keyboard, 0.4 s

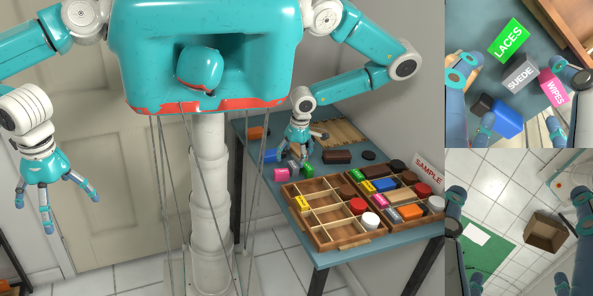R -331 536 528, 0 100 0, 99 0 13, 126, tips 0 -73 123, 72 0 123, 0 72 123, -72 0 123. L 244 786 987, 0 100 1, 30 1 -95, 85, tips 0 49 126, 55 0 126, 0 -49 127, -56 0 126. Base. Camera 864, 0 61 79, 100 0 0

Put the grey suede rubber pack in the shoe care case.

L> z41 thumb 0 10 -2 index 14 0 -8 middle 0 -8 -2 ring -14 0 -8
